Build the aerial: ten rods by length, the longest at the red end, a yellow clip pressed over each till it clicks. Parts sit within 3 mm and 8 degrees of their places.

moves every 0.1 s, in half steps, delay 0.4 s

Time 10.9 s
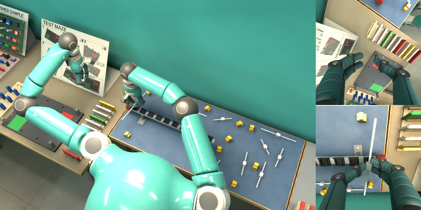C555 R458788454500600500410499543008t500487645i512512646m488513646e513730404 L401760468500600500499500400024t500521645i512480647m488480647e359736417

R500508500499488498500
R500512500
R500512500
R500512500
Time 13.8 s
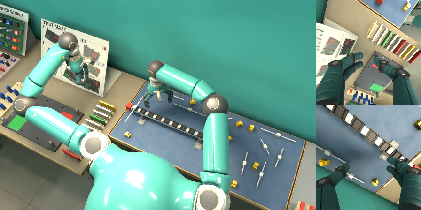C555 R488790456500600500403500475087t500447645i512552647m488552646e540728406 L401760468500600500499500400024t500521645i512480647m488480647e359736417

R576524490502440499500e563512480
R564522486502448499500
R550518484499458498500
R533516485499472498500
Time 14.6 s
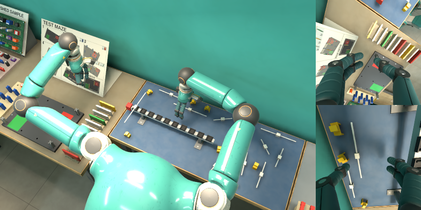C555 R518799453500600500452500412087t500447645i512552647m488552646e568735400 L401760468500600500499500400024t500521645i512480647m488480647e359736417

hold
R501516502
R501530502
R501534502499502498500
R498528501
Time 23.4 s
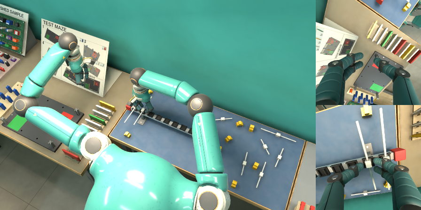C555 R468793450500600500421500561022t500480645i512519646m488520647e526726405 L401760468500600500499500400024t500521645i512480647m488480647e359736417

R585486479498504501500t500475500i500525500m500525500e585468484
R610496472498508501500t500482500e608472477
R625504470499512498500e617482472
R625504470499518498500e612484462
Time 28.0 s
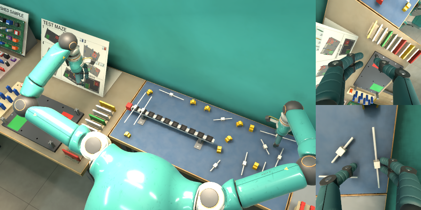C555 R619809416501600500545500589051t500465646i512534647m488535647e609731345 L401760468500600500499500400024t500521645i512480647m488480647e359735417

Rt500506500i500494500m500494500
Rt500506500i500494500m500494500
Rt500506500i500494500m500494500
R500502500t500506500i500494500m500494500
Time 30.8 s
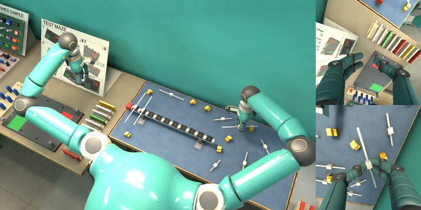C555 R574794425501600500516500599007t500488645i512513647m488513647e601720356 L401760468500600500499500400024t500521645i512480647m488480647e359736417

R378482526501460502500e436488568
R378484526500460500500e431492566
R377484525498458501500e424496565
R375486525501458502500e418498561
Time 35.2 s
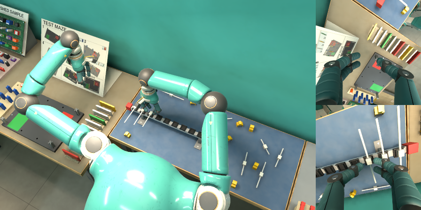C555 R478788445500600500424500565022t500480646i512519647m488519647e538721403 L405758469500600500499500400045t500532646i512470647m488470647e360734418

R590468451500552500500e585466446 L612528509500516500500
R590470451497554499500e588482447 L612530509500518500500
R592472452497554499500e585490444 L612534509501518497500
R592474452497554499500e585496440 L610538510501518497500
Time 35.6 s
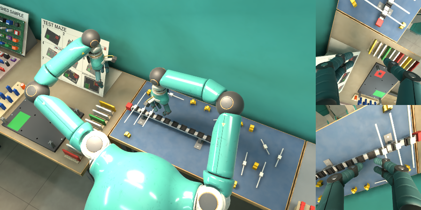C555 R492780437500600500434500575023t500479646i512520647m488520647e550713397 L427760471500600500493500400071t500545646i512457647m488457647e369731430

R590478451500554500500e580506440 L607540509500518500500
R580484458499552498500e566502442 L605542510500518500500
R566492466497546499500e546496446 L605546510502518499500
R544500476497530499500 L603552509501518497500
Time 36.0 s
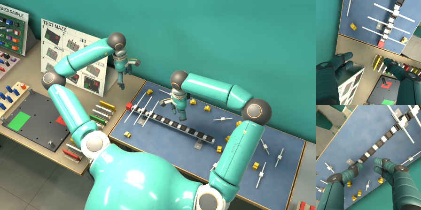C555 R512774427500600500469500595023t500479646i512520647m488520647e569708385 L451767473500600500480500402071t500545646i512456647m488456647e383729443

R528506485500516500500 L598558508501516497500
R513504494500506500500 L594564508502516499500
L587570507500516500500
R500502500 L564570506500512500500
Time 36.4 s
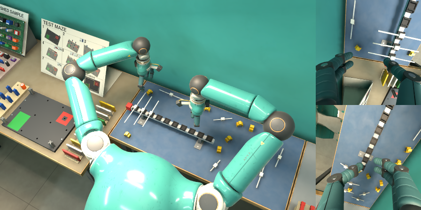C555 R527771418500600500505500600023t500479646i512520647m488520647e584708373 L474777475499600500467500406071t500545646i512456647m488456647e401731453

L541568503502510499500
L521552502
L507536501501502497500
L502518499
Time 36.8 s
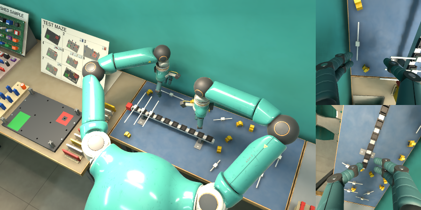C555 R530772417500600500509500600023t500479646i512520647m488520647e587708369 L493791477499600499456499410071t500545646i512456647m488456647e419737459

hold
L500498500
hold
L501502502t500497500i500503500m500503500e501496497
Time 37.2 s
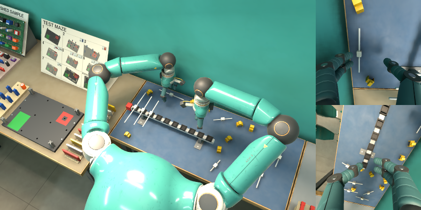C555 R530772417500600500509500600023t500479646i512520647m488520647e587709369 L497801477500600500453500412071t500545646i512456647m488456647e424743461

L501516506500502500500t500496500e504500500
L501528508t500498500
L501534506t500497500i500502500m500502500
L500530504500502500500t500501500i500501500m500501500
L501522502t500501500
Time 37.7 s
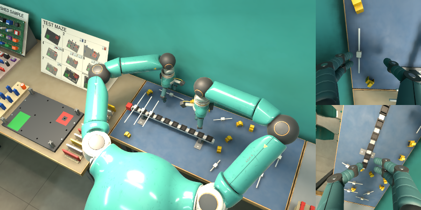C555 R530772417500600500509500600023t500479646i512520647m488520647e587708369 L497801477500600500453500412071t500544646i512456647m488456647e424743461

L500514500t500496500i500504500m500504500
L500508500i500505500m500505500
L500504500t500495500i500505500m500505500
Lt500495500i500505500m500505500
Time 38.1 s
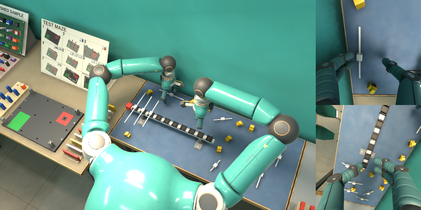C555 R530772417500600500509500600023t500479646i512520647m488520647e587708370 L498807479500600500452500413065t500541646i512459647m488459647e425745461

Lt500495500i500505500m500505500
Lt500495500i500505500m500505500
Lt500495500i500505500m500505500
Lt500495500i500505500m500505500
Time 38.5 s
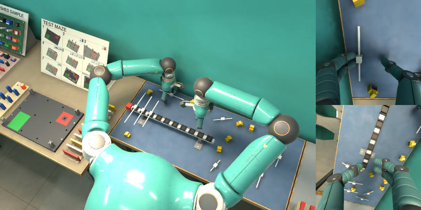C555 R530772417500600500509500600023t500479646i512520647m488520647e587708370 L498810479500600500451500413058t500538646i512463647m488463647e425746461

Lt500495500i500506500m500506500
Lt500495500i500506500m500506500
Lt500495500i500506500m500506500
Lt500495500i500506500m500506500
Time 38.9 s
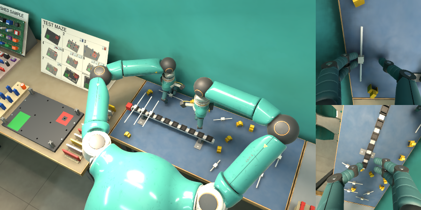C555 R530772417500600500509500600023t500479646i512520647m488520647e587708369 L498810479500600500451500413047t500532646i512468647m488468647e425746461

Lt500495500i500506500m500506500
L500502500t500495500i500506500m500506500
L500504500t500495500i500506500m500506500
L500504500t500495500i500506500m500506500
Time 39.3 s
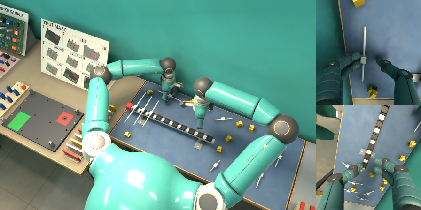C555 R530772417500600500509500600023t500479646i512520647m488520647e587708369 L498810479500600500451500413034t500526646i512475647m488475647e425746461

Lt500495500i500506500m500506500
Lt500495500i500506500m500506500
Lt500495500i500506500m500506500
Lt500495500i500506500m500506500
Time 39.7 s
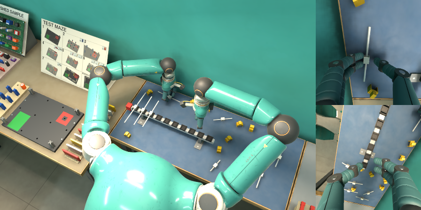C555 R530772417500600500509500600023t500479646i512520647m488520647e587708369 L498810479500600500451500413021t500520646i512482647m488482647e425747461

Lt500498499i500502499m500502499
Lt500495497i500505497m500504497
Lt500491495i500507496m500506496
Lt500490496m500507497
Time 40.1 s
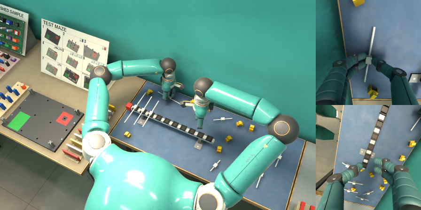C555 R530772417500600500509500600023t500479646i512520647m488520647e587708369 L498810479500600500451500413010t500515646i512488647m488488647e425747461

L500492500t500491497m500506498
L500480500500498500500
L499464498500490500500t500492497
L498452495500480500500
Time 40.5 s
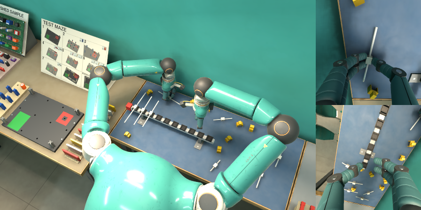C555 R530772417500600500509500600023t500479646i512520647m488520647e587708369 L498810479500600500451500413008t500514645i512489647m488489646e425747461

L497444488500466500500
L494440481500452500500
L491442471500442500500
L488446464500436500500e485464491
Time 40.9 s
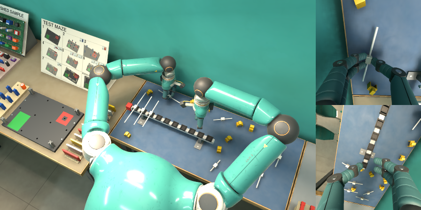C555 R530772417500600500509500600023t500479646i512520647m488520647e587708369 L498806479500600500454500411008t500514645i512489647m488489646e425745461

L486456454498432501500e482464490
L482466446498430501500
L481478443500432500500
L479486439500432500500
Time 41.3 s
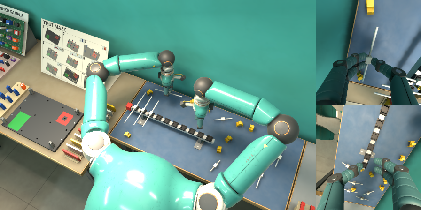C555 R530772417500600500509500600023t500479646i512520647m488520647e587708369 L496794475500600500485501401008t500514645i512489647m488489646e423739460

L481492438500430500500
L480496437498430501500e482480490
L480502437498432501500e482480490
L479506439500436500500
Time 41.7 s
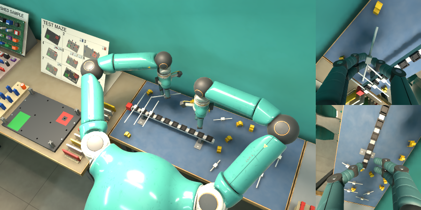C555 R530772417500600500509500600023t500479646i512520647m488520647e587708369 L493786463500600500535500406008t500514645i512489647m488489646e418733458

L482510446500446500500
L487512456497458499500
R500500500 L491512471497474499500
L495510485500488500500
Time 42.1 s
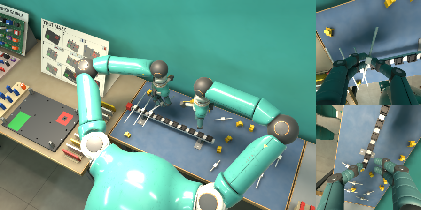C555 R530772417500600500509500600023t500479646i512520647m488520647e587709370 L488785450500600500576500435008t500514645i512489647m488489646e414729456

L498506495500496500500
hold
hold
L500500500
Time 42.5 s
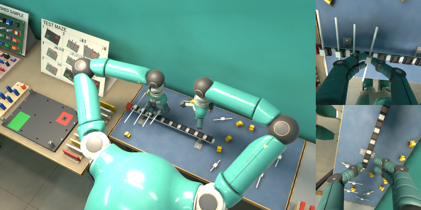C555 R530772417500600500509500600023t500479646i512520647m488520647e587709369 L485788440500600500593500462008t500514645i512489647m488489646e412728455

L500502500500498500500
L500510500500490500500
L499516498500486500500
L499516498500490500500
L500514500
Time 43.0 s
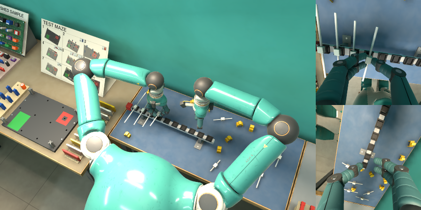C555 R530772417500600500509500600023t500479646i512520647m488520647e587708369 L485788440500600500593500464008t500514645i512489647m488489646e412728455

L500512500
L500510500t500494497i500505498m500505498
L500506500t500498499i500502499m500502499
Lt500501500i500499500m500499500
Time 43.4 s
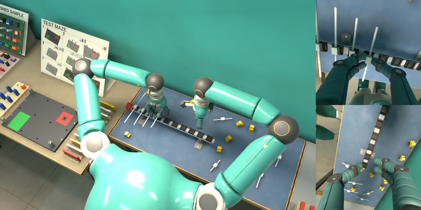C555 R530772417500600500509500600023t500479646i512520647m488520647e587708369 L485791439500600500596500471008t500514645i512489647m488489646e412729456

L500502500t500502500i500498500m500498500
Lt500503500i500496500m500496500
Lt500504500i500495500m500495500
Lt500505500i500492500m500492500
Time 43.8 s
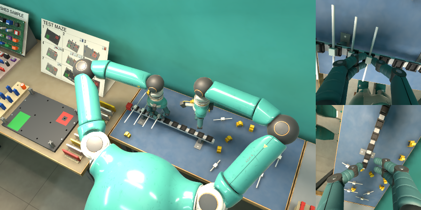C555 R530772417500600500509500600023t500479646i512520647m488520647e587708369 L485793439500600500596500471008t500514645i512489646m488489646e412730456

Lt500502500m500492501
Lt500501500i500497500m500492501
Lm500494501
Lm500499500
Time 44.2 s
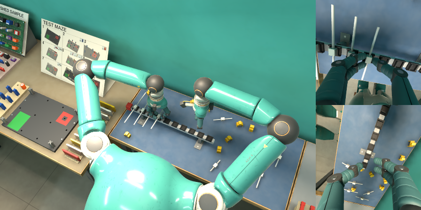C555 R530772417500600500509500600023t500479646i512520647m488520647e587709369 L485793439500600500596500471014t500518645i512486646m488487646e412730456

Lm500502500
hold
Lm500502500
hold
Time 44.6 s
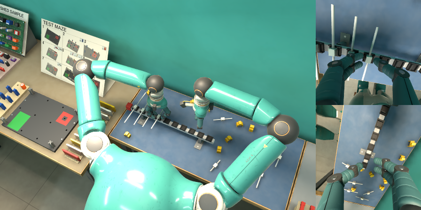C555 R530772417500600500509500600023t500479646i512520647m488520647e587709369 L485793439500600500596500471024t500520645i512481646m488479647e412730456

R500498500 L500496500
R505492496 L500480500
R512486492500502500500e511506491 L498464501t500501500i500499500m500499500e497480493
R529488481500506500500 L483462506e479480488
R544498471500512500500 L461466515
R555508462500524500500 L430470525498502501500
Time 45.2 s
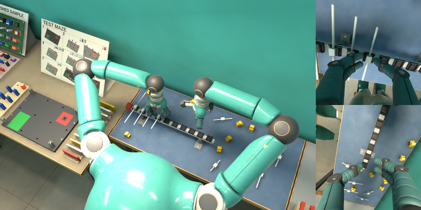C555 R530772417500600500509500600023t500479646i512520647m488520647e587708369 L485793439500600500596500471023t500520645i512481646m488481647e412730456

R560518458499534498500 L407470533500506500500
R562524457499546498500 L396474536501512502500
R562528457500556500500e541532440 L394476537501516502500
R563530459498562501500 L396478536499518503500
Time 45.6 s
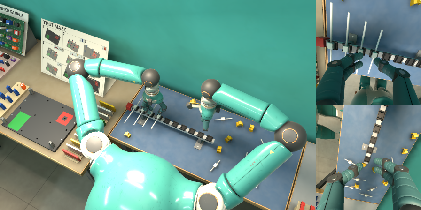C555 R537770412500600500516500599023t500479646i512520647m488520647e591710364 L479785442500600500596500471024t500521645i512480646m488480647e407727454

R561532459498564501500 L396478538499520503500
R560532458499564498500 L396480538500520500500
R560532458499564498500 L396480536500520500500
R561534459500564500500 L394482537501520502500
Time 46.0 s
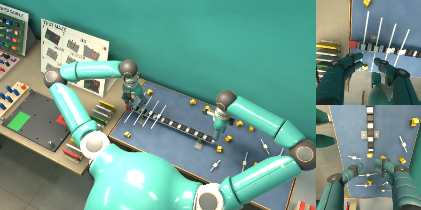C555 R550776403500600501550500587023t500479646i512520647m488520647e601715351 L457779449500600500593500462024t500521645i512480646m488480647e385729444

R561534459500564500500 L395482539501520502500
R561534459499566498500 L395484539501522502500e462516449
R558534458497566499500 L397488535501520502500
R558534458500564500500 L411492531501518502500
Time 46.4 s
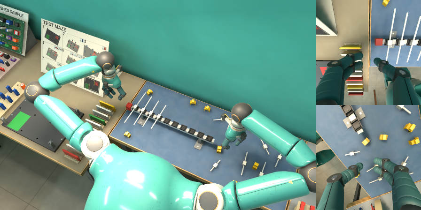C555 R563783394500600500585500553023t500479646i512520647m488520647e607721336 L434775457501600500586499449024t500521645i512480646m488480647e368732430

R560534458500562500500 L426498527499514503500
R561534459499558498500 L449502519501508502500
R560532462499552498500 L468506512501504502500
R552528464499542498500 L484506507
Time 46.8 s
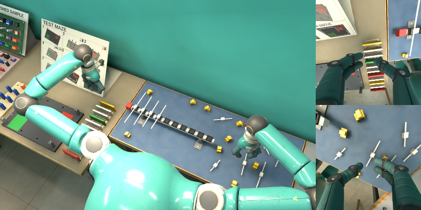C555 R576790385500600500600500507023t500479646i512520647m488520647e609728321 L412772465501600500578499437024t500521645i512480646m488480647e359735417

R541524470500532500500 L495502502
R529518481500518500500
R519514489499508498500
hold
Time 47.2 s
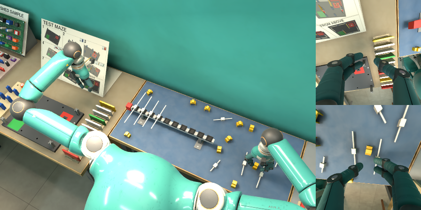C555 R589797377500600500594500466023t500479646i512520647m488520647e608734307 L402772468500600500574500432024t500521645i512480646m488480647e357736413

R502502499
R499500498500500500500
hold
R500502500
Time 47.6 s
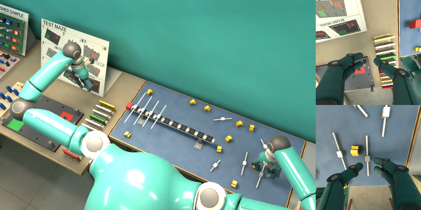C555 R594801373500600500589500455023t500479646i512520647m488520647e607736300 L402772468500600500574500432024t500521645i512480646m488480647e357736413

R496514502
R493528503501502502500
R495534504
R499530503500502500500
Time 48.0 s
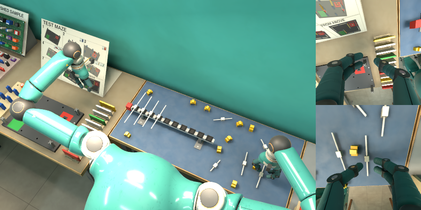C555 R594801373500600500589500455023t500479646i512520647m488520647e606737300 L402772468500600500574500432024t500521645i512480646m488480647e357736413

R500524500
R499518498t500504500i500495500m500495500
R499510498t500505500i500494500
R498504501t500505500m500495500
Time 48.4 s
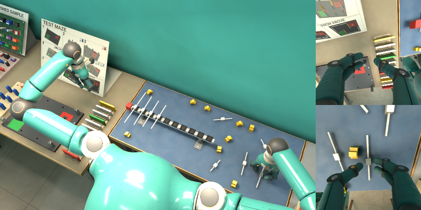C555 R593807373500600500589500454023t500479646i512520647m488520647e607736301 L402772468500600500574500432024t500521645i512480646m488480647e357736413

Rt500505500i500494500m500494500
Rt500505500i500494500m500495500
Rt500505500i500494500m500494500
Rt500500499i500499500m500494500
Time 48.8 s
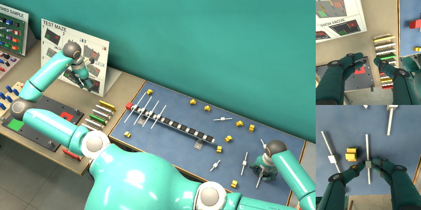C555 R593810373500600500588500453016t500483646i512516647m488516647e607736302 L402772468500600500574500432024t500521645i512480646m488480647e357736413

Rt500504498i500496498m500497498
Rt500507497i500494497m500496498
R500500500t500511496i500492497m500495497
R500490500
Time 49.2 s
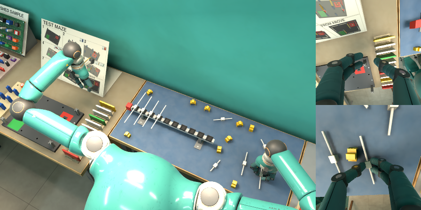C555 R593810373500600500588500453009t500486646i512512648m488512647e607736302 L402772468500600500574500432024t500521645i512480646m488480647e357736413

R500474500i500492497e499508494
R499454503500498500500
R494438505500496500500
R488428508500490500500
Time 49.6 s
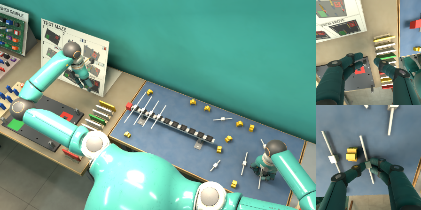C555 R593810373500600500588500453007t500487645i512512647m488511647e607736302 L402772468500600500574500432024t500521645i512480646m488480647e357736413

R482422513500482500500
R471422519500472500500
R461428526498462501500
R453438532498454501500
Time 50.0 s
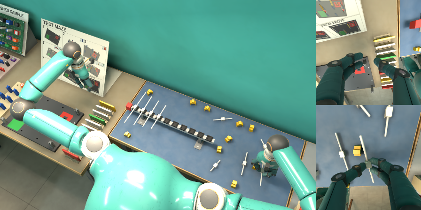C555 R592799374500600500590500455007t500487645i512512647m488510646e607737301 L402772468500600500574500432024t500521645i512480646m488480647e357736413

R444448536500446500500
R437458541500438500500
R432468544500434500500e497456571
R429478547501432502500
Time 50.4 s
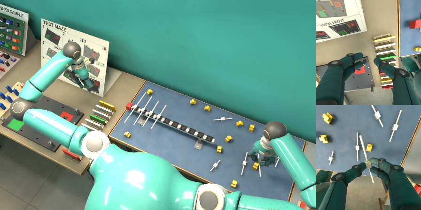C555 R586783378500600500597500478007t500487645i512512647m488510646e608734307 L402772468499600500574500432024t500521645i512480646m488480647e357736413

R428486545501430502500
R428494545498430501500
R427498548500432500500
R427502548501432502500e475474581
